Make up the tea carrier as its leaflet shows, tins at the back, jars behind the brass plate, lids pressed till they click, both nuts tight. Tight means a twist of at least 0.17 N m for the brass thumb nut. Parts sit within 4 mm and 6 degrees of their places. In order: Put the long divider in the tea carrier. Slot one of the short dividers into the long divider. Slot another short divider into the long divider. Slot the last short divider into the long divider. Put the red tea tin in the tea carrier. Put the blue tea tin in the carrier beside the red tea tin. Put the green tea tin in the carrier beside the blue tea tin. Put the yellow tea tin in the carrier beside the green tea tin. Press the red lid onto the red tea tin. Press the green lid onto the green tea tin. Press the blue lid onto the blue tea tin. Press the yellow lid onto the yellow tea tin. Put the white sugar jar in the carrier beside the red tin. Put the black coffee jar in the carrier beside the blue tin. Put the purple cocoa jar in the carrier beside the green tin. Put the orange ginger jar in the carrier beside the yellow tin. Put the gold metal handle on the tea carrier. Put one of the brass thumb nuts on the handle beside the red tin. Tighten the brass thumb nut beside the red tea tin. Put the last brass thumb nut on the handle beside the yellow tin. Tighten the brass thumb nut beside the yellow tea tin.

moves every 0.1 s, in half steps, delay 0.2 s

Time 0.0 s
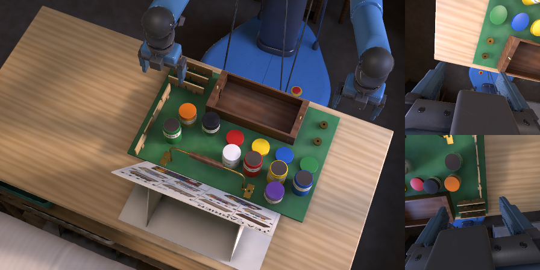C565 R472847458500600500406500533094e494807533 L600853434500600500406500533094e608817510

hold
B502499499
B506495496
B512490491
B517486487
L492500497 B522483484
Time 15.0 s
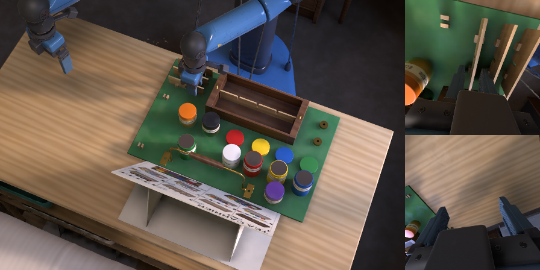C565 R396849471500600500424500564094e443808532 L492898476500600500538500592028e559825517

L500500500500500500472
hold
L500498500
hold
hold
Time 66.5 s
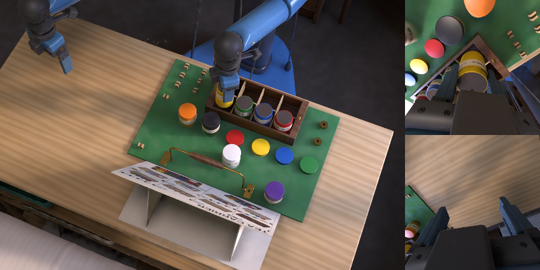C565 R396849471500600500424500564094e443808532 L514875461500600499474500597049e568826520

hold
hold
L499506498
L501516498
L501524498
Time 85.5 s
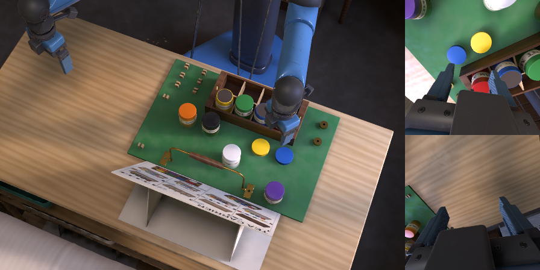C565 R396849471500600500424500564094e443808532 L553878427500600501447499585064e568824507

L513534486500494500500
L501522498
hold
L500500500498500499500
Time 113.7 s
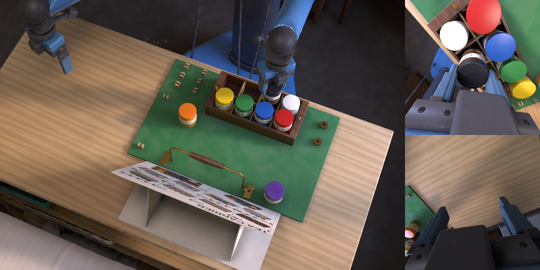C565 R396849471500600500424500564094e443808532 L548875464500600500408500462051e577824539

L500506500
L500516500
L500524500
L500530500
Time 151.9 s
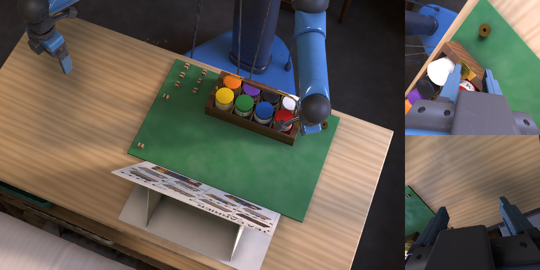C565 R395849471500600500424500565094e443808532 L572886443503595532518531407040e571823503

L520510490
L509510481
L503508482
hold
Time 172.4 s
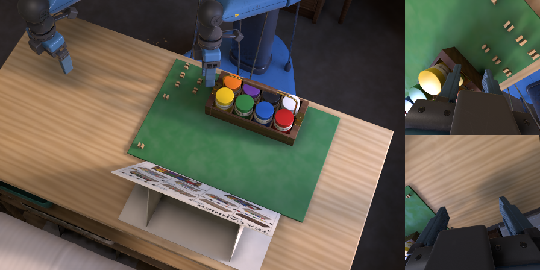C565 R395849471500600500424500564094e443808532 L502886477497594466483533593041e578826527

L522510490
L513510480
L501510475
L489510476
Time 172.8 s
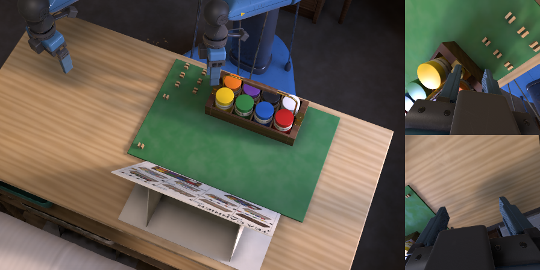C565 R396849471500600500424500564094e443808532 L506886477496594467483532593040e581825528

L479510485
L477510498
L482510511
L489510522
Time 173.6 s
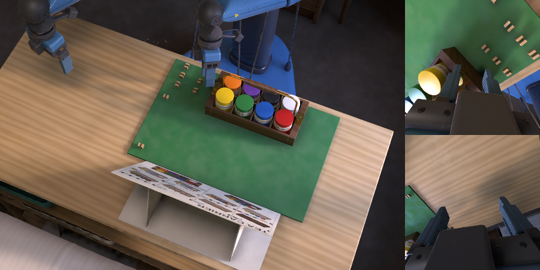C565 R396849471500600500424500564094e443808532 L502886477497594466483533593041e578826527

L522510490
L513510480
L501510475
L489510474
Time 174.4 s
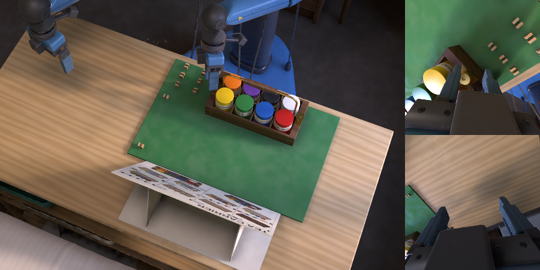C565 R396849471499600500424500564094e444808532 L504886474497594467483532593041e578825527

L499510519
hold
hold
hold
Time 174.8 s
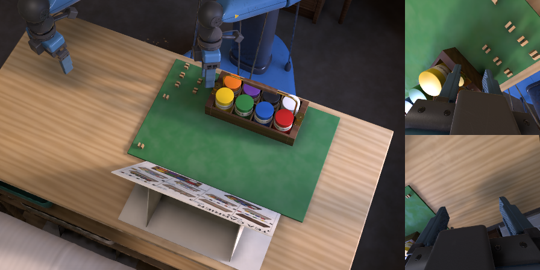C565 R396849471500600500424500564094e443808532 L502886476497594466483533593041e577826527

hold
L508510512
L516510519
L524510512
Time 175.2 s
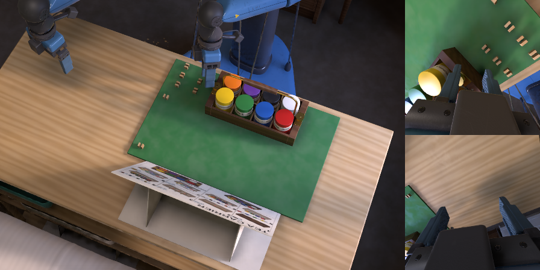C565 R396849471500600500424500564094e443808532 L502886477497594466483532593041e577826527

L525510501
L520510488
L513510478
L499510473
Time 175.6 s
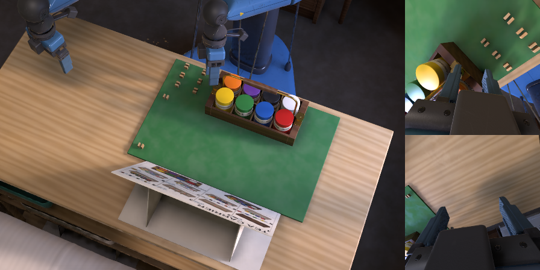C565 R395849471500600500424500564094e443808532 L505886478496594467483532593040e581825528

L485512477
L478510489
L478510502
L483510515
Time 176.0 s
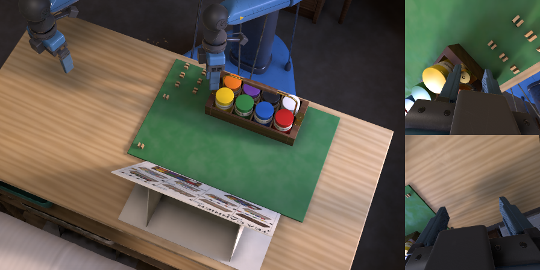C565 R396849471499600500424500564094e444808532 L505886474497594467483532593041e578825528

L492510523
L505510526
L517510522
L524510512
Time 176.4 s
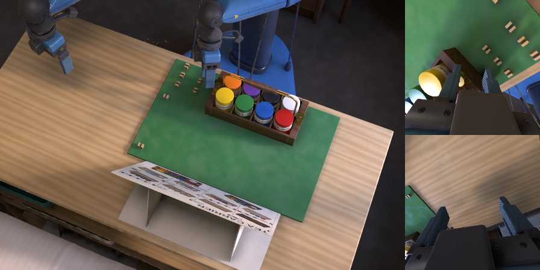C565 R396849471500600500424500564094e443808532 L502886477497594466483533593042e577826527

L525510499
L519510486
L511510478
L499510473
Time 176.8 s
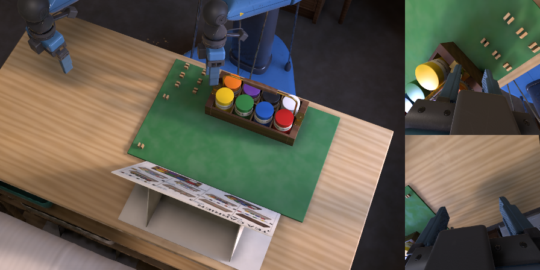C565 R395849471500600500424500564094e443808532 L505886478496594467483532593040e581825528

L485510477
L478510487
L478510502
L483510515
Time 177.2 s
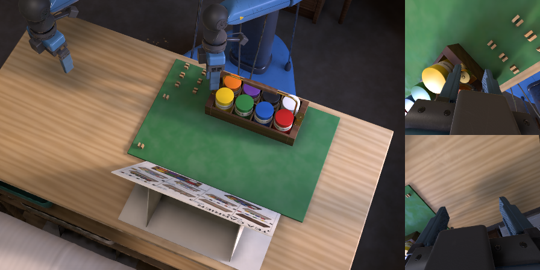C565 R396849471499600500424500564094e443808532 L504886474497594467483532593041e578825528

L492510523
L505510526
L517510522
L524510510
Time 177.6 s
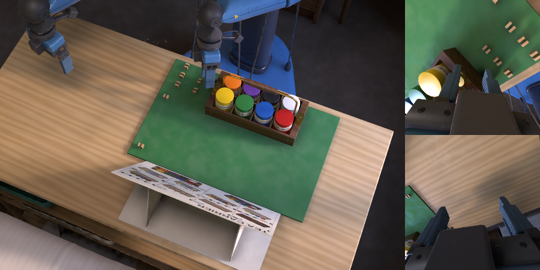C565 R396849471500600500424500564094e443808532 L502886477497594466483533593042e577826526

L527510499
L519510486
L511510478
L499510473
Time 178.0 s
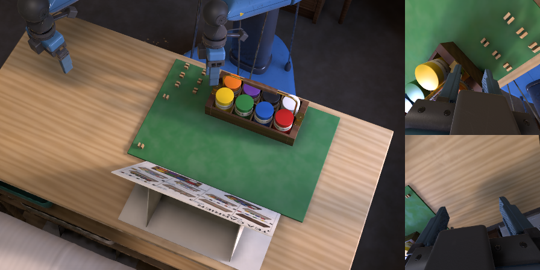C565 R395849471500600500424500564094e443808532 L505886478496594467483532593040e581825528

L487512477
L479512485
L477512498
L484510511
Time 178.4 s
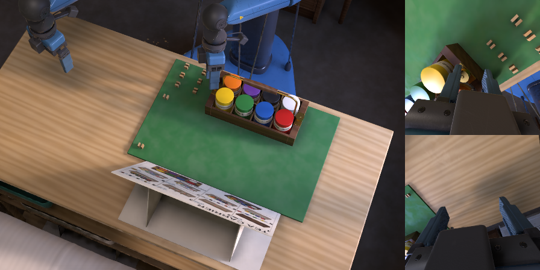C565 R396849471499600500424500564094e443808533 L505886475497594467483532593040e578825528

L493510519
L498510517
hold
hold
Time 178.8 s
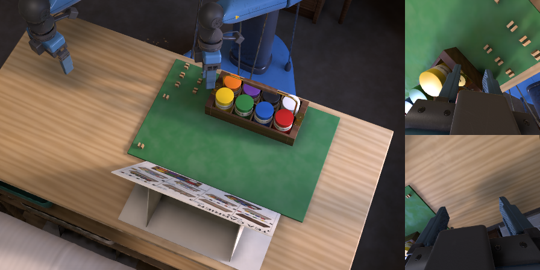C565 R396849470500600500424500564094e444808532 L502887476497594466483533593042e577826527

hold
L502498506
L501488504508502498486
L506482492521512486500
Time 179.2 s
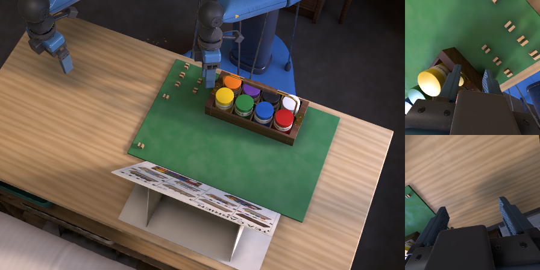C565 R396849471500600500424500564094e443808532 L502886477497594467483532593041e577826527

L514484482534524472500
L517494479541530468500
L515500479540526470500
L510508485526510482500
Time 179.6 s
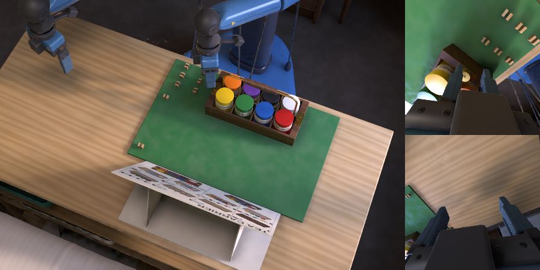C565 R396849471500600500424500564094e443808532 L504884474507598484498516599028e571826524

L507516494509496493500
L504516499501490498500
L502510501500490500489
hold
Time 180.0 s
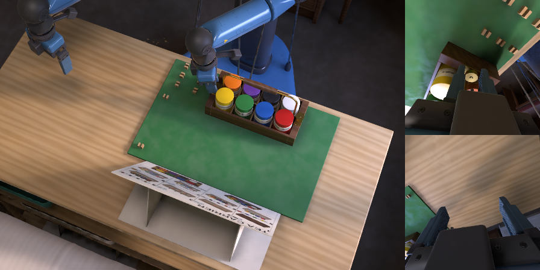C565 R395849470500600500424500564094e443808532 L506886472518598500505500600028e562825518

L500502500
hold
L500502500500502500500
L500502500500514500491
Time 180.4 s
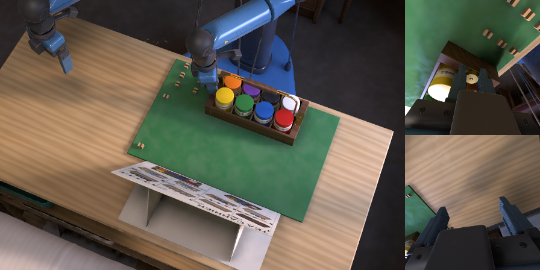C565 R396849471500600500424500564094e443808532 L506887472518598500501500600024e561825517

L501502502500530500500
L501502502500544500500
L501502504500552500500
L501502504501560502500
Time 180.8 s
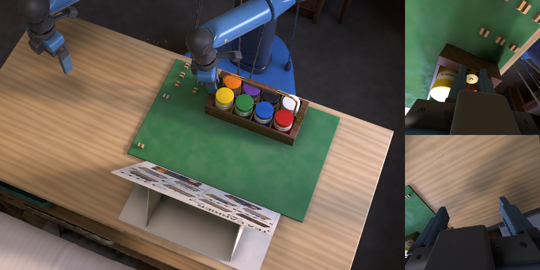C565 R396849471500600500424500564094e443808532 L506887472518598497517500599024e562825518

L501502504501562502500
L502500501500554500500
L502500501500542500500
L500500500500526500504
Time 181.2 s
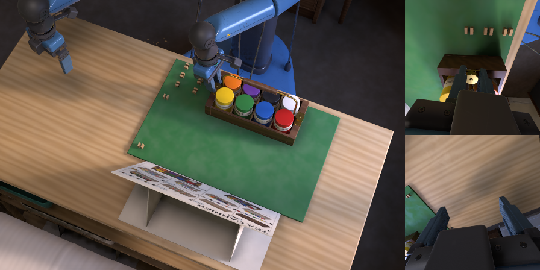C565 R396849471500600500424500564094e443808532 L507887473514598490557500582023e565825520

L500500500
hold
hold
hold
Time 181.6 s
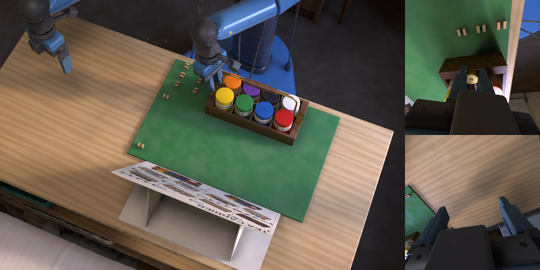C565 R396849471500600500424500564094e443808532 L507887473513598488568500573022e567826522

hold
L500500500500502500515
L500500500500502500505
hold
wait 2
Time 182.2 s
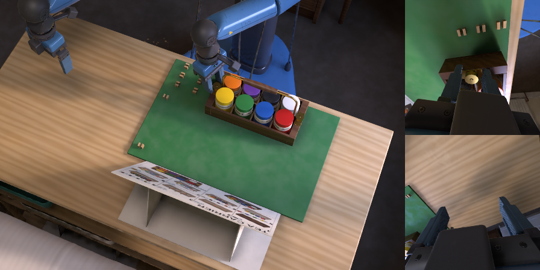C565 R396849471500600500424500564094e443808532 L507887473513598488569500572037e567826522

hold
L500490500
L497472503
L488452510501494502500
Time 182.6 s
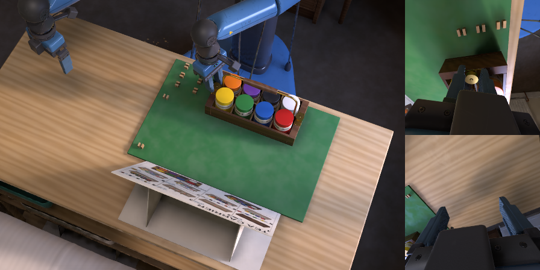C565 R396849471500600500424500564094e443808532 L507887473513598488569500572027e567826522

L476434517502484506500
L466432526503474510540
L455446533505462511540
L452458536508456512540
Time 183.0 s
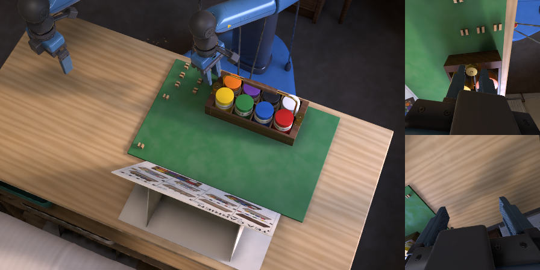C565 R396849471500600500424500564094e443808532 L504877475511599489565501576027e566826521

L452464536510454514540
L459472532510460512540
L469480523507472509540
L483486515503484503534
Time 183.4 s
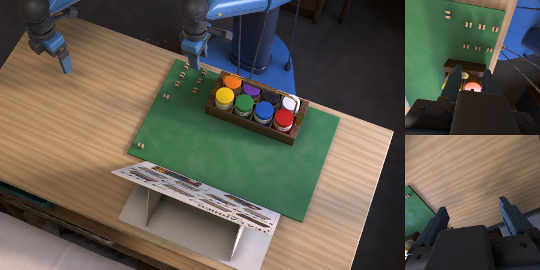C565 R396849471500600500424500564094e443808532 L494867483504600497537502593046e562825519

L495494505502492501500
hold
L500500500
hold
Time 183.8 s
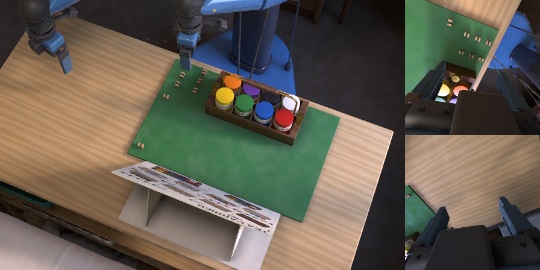C565 R396849471500600500424500564094e443808532 L489864486500600500523500597094e559825519

hold
hold
hold
hold
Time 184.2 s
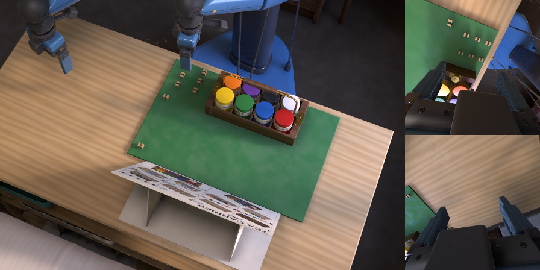C565 R396849471500600500424500564094e443808532 L489864486500600500523500597094e559825519

hold
hold
hold
hold
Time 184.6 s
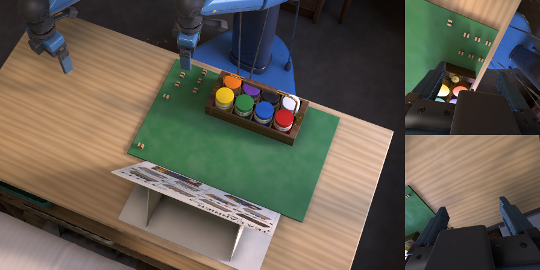C565 R396849471500600500424500564094e443808532 L489864486500600500523500597094e559825519

done
